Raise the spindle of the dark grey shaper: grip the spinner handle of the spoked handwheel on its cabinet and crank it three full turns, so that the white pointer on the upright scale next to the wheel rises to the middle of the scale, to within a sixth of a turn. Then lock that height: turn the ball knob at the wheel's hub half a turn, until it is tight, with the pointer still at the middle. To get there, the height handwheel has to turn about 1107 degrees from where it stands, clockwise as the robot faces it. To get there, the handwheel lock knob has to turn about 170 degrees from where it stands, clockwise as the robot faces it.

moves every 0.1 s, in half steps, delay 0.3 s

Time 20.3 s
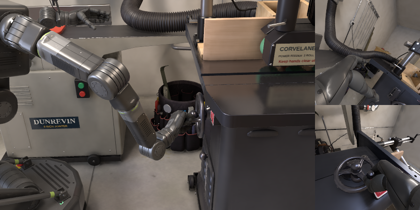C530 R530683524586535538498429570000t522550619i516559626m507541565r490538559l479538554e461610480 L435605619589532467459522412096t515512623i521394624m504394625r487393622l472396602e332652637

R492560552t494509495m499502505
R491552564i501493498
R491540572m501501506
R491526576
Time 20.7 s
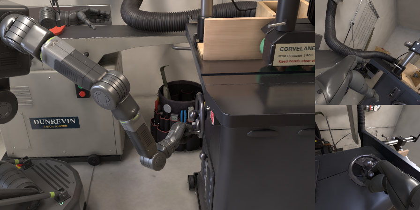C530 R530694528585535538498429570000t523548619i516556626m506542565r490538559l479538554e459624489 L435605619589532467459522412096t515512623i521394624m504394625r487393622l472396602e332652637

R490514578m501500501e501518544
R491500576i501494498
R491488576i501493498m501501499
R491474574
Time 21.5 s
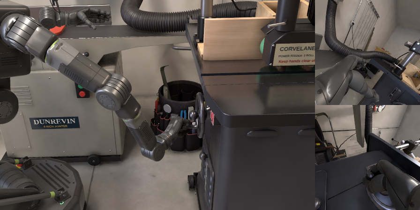C530 R530698555586535538498429570000t523546620i516555626m508542564r490538559l479538554e460629502 L435605619589532467459522412096t515512623i521394624m504394625r487393622l472396602e332652637

R491430535
R492426524
R493422514e516442467
R494422502e511442463
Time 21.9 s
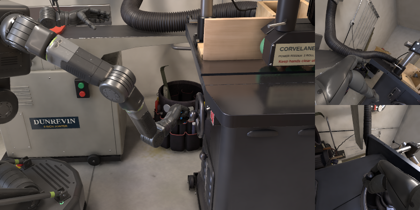C530 R529689562586535537499429571000t523545620i516555626m507543565r490538559l479538554e464620499 L435605619589532467459522412096t515512623i521394624m504394625r487393622l472396602e332652637

R495422490e505444454
R494424477e498448448
R494430468
R495436458
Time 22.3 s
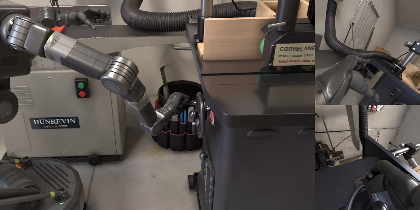C530 R529674562586536537499429571000t523545620i516555626m507543565r490538559l479538554e466609492 L435605619589532467459522412096t515512623i521394624m504394625r487393622l472396602e332652637

R496444448
R496454440
R497466436m499498502
R497478432i502490497
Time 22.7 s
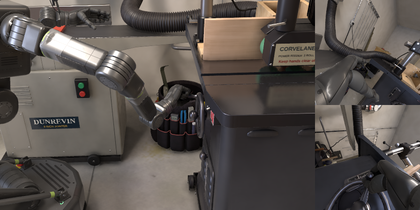C530 R529665553586536537499429571000t523545620i516555626m507543565r490538559l479538554e464601481 L435605619589532467459522412096t515512623i521394624m504394625r487393622l472396602e332652637

R497488428m498497502
R497502426m499498502
R497516428m500500502
R499528432t494512494m501502501
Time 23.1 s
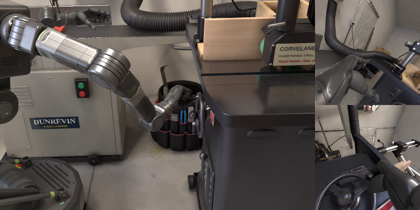C530 R530663543586535538498429570000t523545620i516556626m506541567r490538559l479538554e461598474 L435605619589532467459522411096t515512623i521394624m504394625r487393622l472396602e332652637

R498540438
R498552450m501503499
R497560458t495510495i502486496m501503499
R496568472m502503499
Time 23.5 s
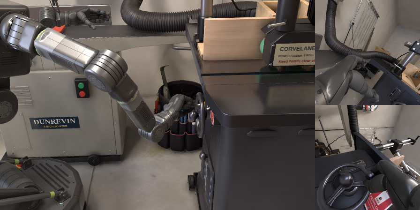C530 R530667531586535538498429570000t522547620i516559627m507541567r490538559l479538554e460599474 L435605619589532467459522412096t515512623i521394624m504394625r487393622l472396602e332652637

R495574484
R494574500i501489497m500499503
R493572514t494508496m499499504 L498498500
R492568528
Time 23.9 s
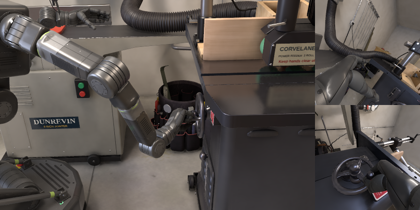C530 R530681524586535538498428570000t522548619i516559627m508544564r490538559l479538554e461609479 L435605619589532467459522412096t515512623i521394624m504394625r487393622l472396602e332652637

R491564543 L498498502
R490556555
R491548566m499500503
R491536574i501493498m499500505
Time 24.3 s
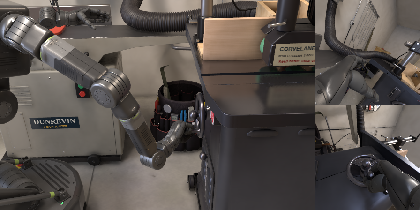C530 R530692527586535538498429570000t522547620i516557626m507542565r490538559l479538554e460622488 L435605619589532467459522412096t515512623i521394624m504394625r487393622l472396602e332652637

R490522578m499500506
R490508578i501495499m500501506
R491496574m501502506
R491486568i501491497m502503504
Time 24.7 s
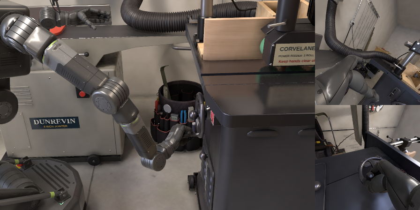C530 R530701539585536538498429570000t522545621i516554626m506541566r490538559l479538554e457631497 L435605619589532467459522411096t515512623i521394624m504394625r487393622l472396602e332652637

R492480560
R493478548
R494480534m500501502 L496498500
R493486520
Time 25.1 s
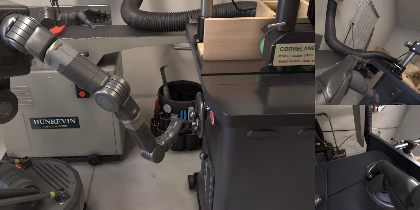C530 R530700551586535538498429570000t522544621i516554626m508542568r490538559l479538554e459630501 L435605619589532467459522412096t515512623i521394624m504394625r487393622l472396602e332652637

hold
R493494508
Ri502490497
hold
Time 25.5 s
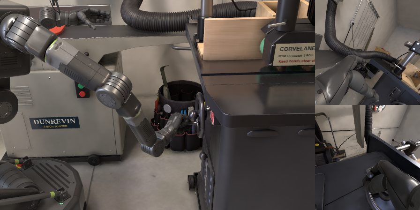C530 R530698555586535538498429571000t522544621i516556626m507542568r490538559l479538554e460628501 L435605619589532467459522412096t515512623i521394624m504394625r487393622l472396602e332652637

Rt497507497i501495498m500501501
R492494505t500499500i499500500m500500501
Ri499501500m500500501
R490496505t500499500i500502500m500500501
R488498505t499499500i500502500
R486498503i499503500 L498498500
R478498504t497490501i499510499m500501502r500501503l500500501
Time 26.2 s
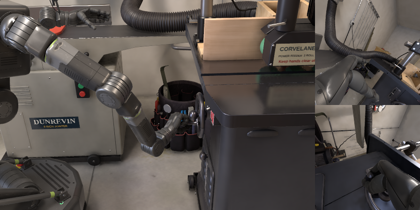C530 R529698555586535537498429571000t522541622i516557626m507542568r490538559l479538554e460628501 L435605619589532467459522412096t515512623i521394624m504394625r487393622l472396602e332652637

R470498504t494480501i499514499m499500503l500500502
R460500503492500501500t492471500i499518499r500500503l500501504
R456496499478498502500t495476501i500517500m499501504r500501504e516458473
R454490499460496503500t498488501e525430460
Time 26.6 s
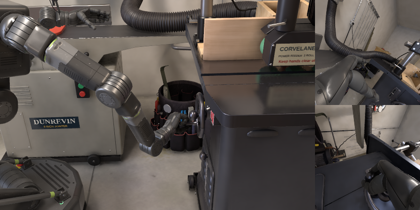C530 R526698555586535537498429571008t520531623i515565626m507543570r490538561l478538555e460627499 L435605619589532467459522412096t515512623i521394624m504394625r487393622l472396602e332652637

R458482497439496506500t500499501m500501502r500502503l501500502
R464478497427494507500r500501501
R474470496423494509500r500501501
R482470497427496511500
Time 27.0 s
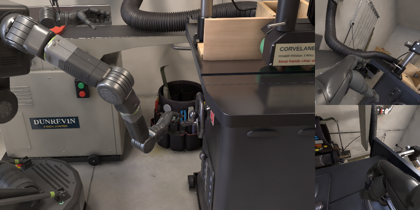C530 R518698555585543531499444583039t515509624i515581626m506544574r490539565l478539559e464615492 L435605619589532467459522412096t515512623i521394624m504394625r487393622l472396602e332653637

R490470497435498511500
R496470498441498510500e508444497
R502472496445498508500e515448517
R506470496445500506500e521446538
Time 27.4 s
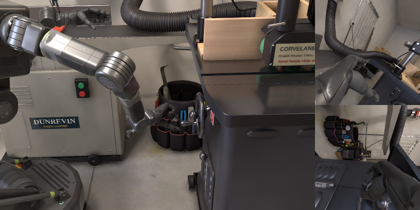C530 R514693553580560503499496600037t515511624i515582626m506544574r490540566l479539560e465600483 L435605619589532467459522412096t515512623i521394624m504394625r487393622l472396602e332653637

R508472495443502508500
R515470493439504508500
R523468492433506507500
R529466490429508505500e520460592
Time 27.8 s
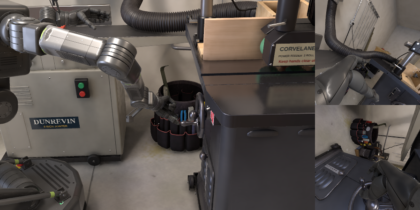C530 R514689552577561484498527596037t515511624i515582626m506544574r490540566l479539560e469590489 L435605619589532467459522412096t515512623i521394624m504394625r487393622l472396602e332652637

R531470488425510507500e515488597
R535476488421512506500e511514601
R537482491419512504500e505540603
R533488490428512503500e499560594
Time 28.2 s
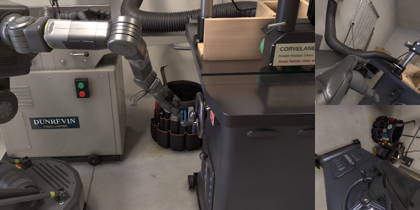C530 R520682549573549452499570571037t515511624i515582626m506544574r490540566l479539560e473581506 L435605619589532467459522411096t515512623i521394624m504394625r487393622l472396602e332652637

R529494490438510502500e492566580
R523496488458508501500e492556550
R521498485478504500500e495538520
R519496483e498520496
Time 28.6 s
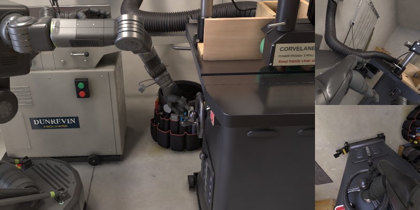C530 R526679546568526431500594534037t515511624i515582626m506544574r490540566l479539560e473590524 L435605619589532467459522411096t515512623i521394624m504394625r487393622l472396602e332652637

R513498485e501514492
R507498490e501510492
hold
hold
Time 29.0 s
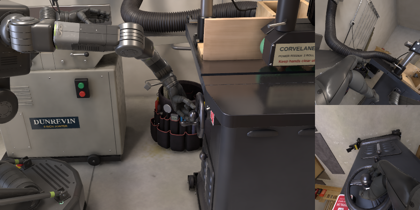C530 R531678543566516427500598521037t515511624i515582626m506544574r490540566l479539560e473595525 L435605619589532467459522412096t515512623i521394624m504394625r487393622l472396602e332652637

hold
R498500498501504490500t500503500i500497500e498514498
R496502498501506482500t500504500i500495500
R496502498t500504500i500495500
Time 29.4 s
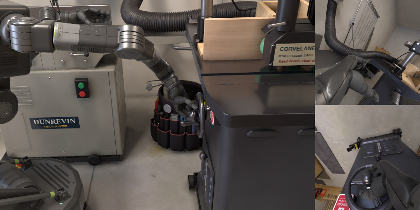C530 R531679543566516427500598521037t515511624i515582626m506544574r490540566l479539560e473596524 L435605619589532467459522412096t515512623i521394624m504394625r487393622l472396602e332653637

R498500498500502494500t500504500i500495500e496510496
R500498496502500498500t500504500i500495500
Rt500504500i500498500
Rt500504500i500501500
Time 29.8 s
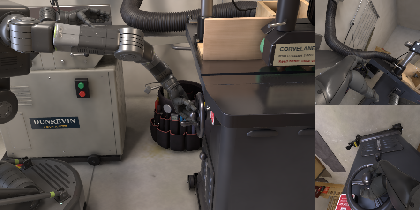C530 R531679542565511425508597521030t515515624i515577626m506543574r490540566l479539560e473599524 L435605619589532467459522412096t515512623i521394624m504394625r487393622l472396602e332653637

R500496494t500504500i500501500
Rt500504500
Rt500504500
R501496492t500504500
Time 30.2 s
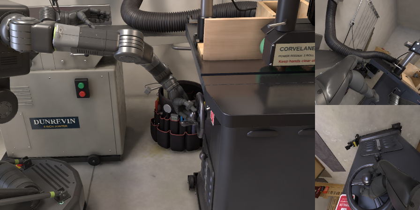C530 R531679542565512425508597522025t515520625i515577626m506543573r490540566l479539560e473599523 L435605619589532467459522412096t515512623i521394624m504394625r487393622l472396602e332652637

R501496492502500500500t500504500
R501496492510500499500t500504500
R501496490518502499500t500504500
R501494488532502500500t500504500
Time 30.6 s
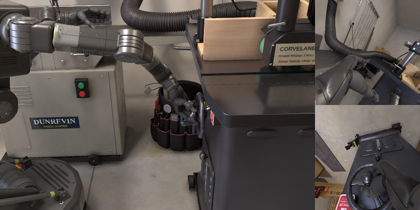C530 R531679542565512425508597523021t515525625i515577626m506544573r490540566l479539560e473599523 L435605619589532467459522411096t515512623i521394624m504394625r487393622l472396602e332652637

R503494486544500501500t500503499i500495499
R503496484558500500500t502517495i502481496m500500499r500500498l500501498
R503498484568500501500t503532487i504467490m500500497r500500497l500500497
R503500482572502503500t505542478i506458482m500500497l501500497
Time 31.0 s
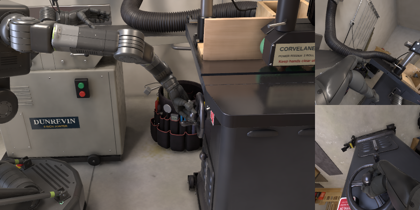C530 R531680542565527429508591541018t515527625i515576625m506544573r490540566l479539560e473596513 L435605619589532467459522412096t515512623i521394624m504394625r487393622l472396602e332652637

R501502482574502503500t506541479i506460482m500500497r500500497l501500497
R501504484574502501500t507541478i506459481m500500497r500500497
R501506484572500501500t507541479m500500498l500500498
R501508486568500501500m500500498r500500497l500500498
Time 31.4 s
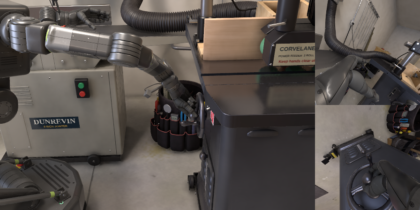C530 R532681541565557449507562578013t514531623i516572625m506545568r490540563l479539557e470593492 L435605619589532467459522412096t515512623i521394624m504394625r487393622l472396602e332652637

R501508488564500503500
R501510488552502502500m500499499r500501497l500501498
R499510490536502503500
R499510492524500502500
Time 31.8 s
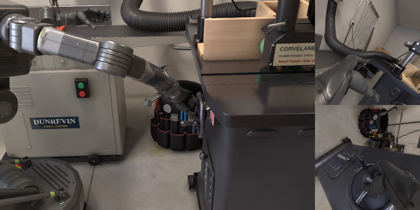C530 R532682542565572477507525597013t513531623i516571625m506547565r490540560l479539554e463594477 L435605619589532467459522412096t515512623i521394624m504394625r487393622l472396602e332652637

R499510492518500503500t509540479r500501499l500501499
R498510494518500503500
R498512494518502501500
R498512494518500501500i505461482r499501499l500501499
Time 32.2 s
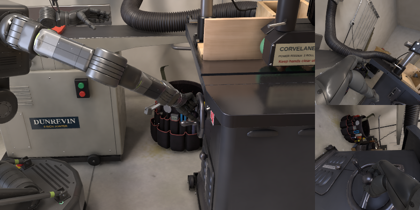C530 R532682542565576496507499600013t513531623i517570624m506548565r490541557l479540552e460598473 L435605619589532467459522412096t515512623i521394624m504394625r487393622l472396602e332652637

R498514494520500501500
R498514494526500504500
R498516494534502502500t510541478m500498500r500501499
R498518494538502503500
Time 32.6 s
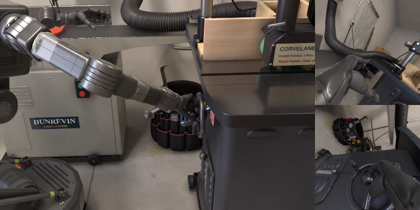C530 R532682542565576506506487599013t513531623i516570624m506548564r490542556l478542551e456605469 L435605619589532467459522412096t515512623i521394624m504394625r487393622l472396602e332652637

R500518494544502503500
R500520498556502504500t507540479i505461482
R500522500566502503500
R500524502572502503500
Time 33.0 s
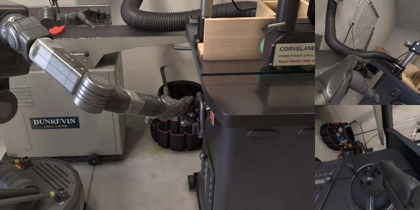C530 R532682543564572525506462592013t513531623i516570624m506548564r490543556l478542551e448618467 L435605619589532467459522412096t515512623i521394624m504394625r487393622l472396602e332652637

R502526504572502505500
R502524506566500505500
R503524510560500506500
R503524512548500505500
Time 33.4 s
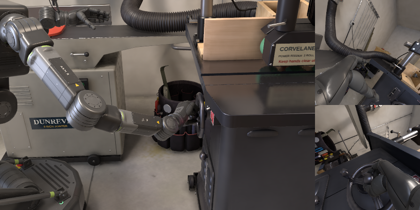C530 R532682544564553555506425566012t512532623i517569625m506549565r490543556l478542551e442636475 L434605619589532467459522412096t515512623i521394624m504394625r487393622l472396602e332652637

R503522512536500505500
R503522512520498505500
R503520514
hold
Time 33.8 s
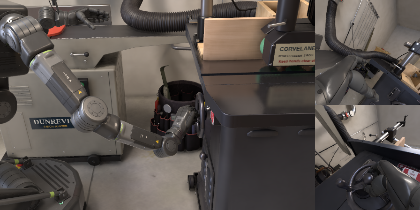C530 R532682544565532569506407537013t511531623i517569625m506549565r490543556l478542551e443644491 L434605619589532467459522412096t515512623i521394624m504394625r487393622l472396602e332652637

hold
R499516510t506528489i502473490m500499500
R496510506t501507498i500493498m500500501
R492504501t500499500i500501500
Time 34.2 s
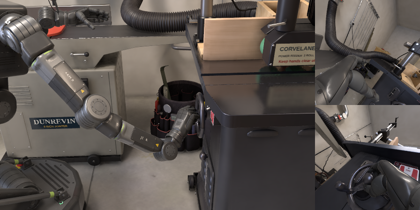C530 R532682544564530570507406534013t511531623i517569625m506549565r490543556l478542551e443645493 L434605619589531467459522412096t515512623i521394624m504394625r487393622l472396602e332652637

R486500495t500499500
R484494493t501498500i501500500
R484486493500500500500t501498500i501500500
R489484491486500499500t502489500i500505500m500498502r500498502l500499501
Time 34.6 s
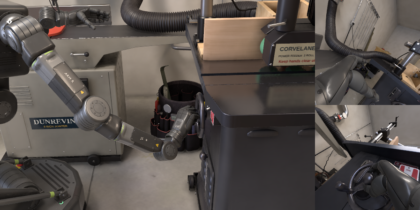C530 R532682544563532571508407535017t510529623i517573625m506550566r490543556l478542551e442645489 L435605619589532467459522411096t515512623i521394624m504394625r487393622l472396602e332652637

R490486493468500498500t504482500i498512500m500498503r500498506l500500503
R494488496444500498500t505482500i497513499m500496506r500500505l500499503
R496490504426500499500t503491500i498508499m500497505r500499504l501498506
R499488508418498498500t501500501i499499500m500497505r500500502
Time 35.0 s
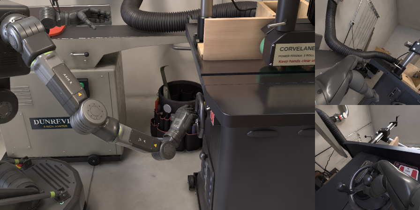C530 R530681543563536568509409540026t512522624i518577626m506548567r490542557l478541552e439642480 L435605619589532467459522412096t515512623i521394624m504394625r487393622l472396602e332652637

R497490510418498498500i500495500r500500502l500500503
R497492508430500499500i500494500r500500502l500500502
R498494506442500500500r500500502
R498496504450500498500r500500502
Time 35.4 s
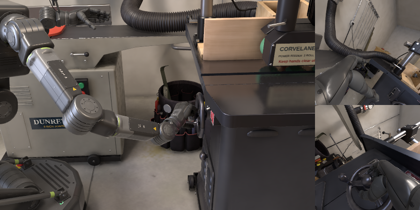C530 R530680543563567539507444583038t515511625i515585625m506544574r490541562l478539558e443625466 L435605619589532467459522412096t515512623i521394624m504394625r487393622l472396602e332652637

R500494504458500499500r500500502l501500501
R498496502468500500500
R500494502476500500500r500499501
R498496500480498499500
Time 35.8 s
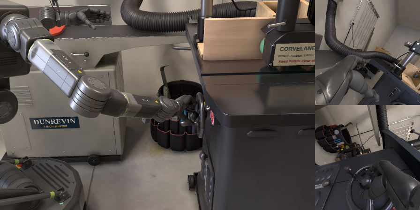C530 R530681543564576513507477597035t515512625i515581625m506543574r490541565l478539559e451609466 L435605619589532467459522411096t515512623i521394624m504394625r487393622l472396602e332652637

R498496500482500499500
R496498500480500501500
R496498500480500501500
R498496500480500501500
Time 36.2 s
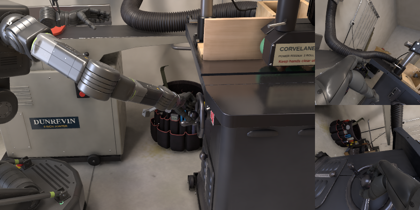C530 R530680543564576502507492599035t515512625i515581625m506543574r490540566l479539560e457601469 L435605619589532467459522412096t515512623i521394624m504394625r487393622l472396602e332652637

R498498500478500498500
R500498504458500499500e518500527
R497500508434500499500
R495500510418498500500
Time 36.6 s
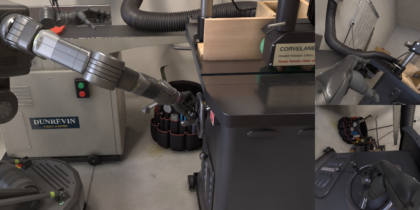C530 R530680542564576491508505600035t515512625i515581625m506543574r490540566l479539560e460596472 L435605619589532467459522412096t515512623i521394624m504394625r487393622l472396602e332652637

R499498510416498498500
R500498506422500498500
R500498504434502497500
R500496502448502498500
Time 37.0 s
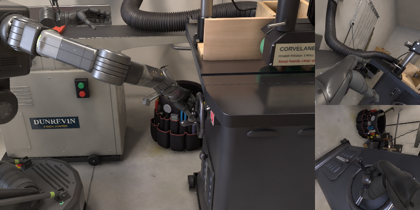C530 R530680542565566461507546589035t515512625i515581625m506543574r490540566l479539560e466599484 L435605619589532467459522411096t515512623i521394624m504394625r487393622l472396602e332653637

R500496502462500497500
R500496502478500498500
hold
hold
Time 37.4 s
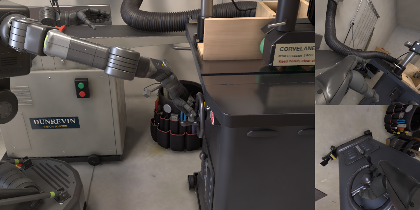C530 R531680542565542437507579561035t515512625i515581625m506543574r490540566l479539560e470602498 L435605619589532467459522411096t515512623i521394624m504394625r487393622l472396602e332653637

hold
Rt500504500i500495501
hold
Rt500504499i500495500
Rt500504500i500494500
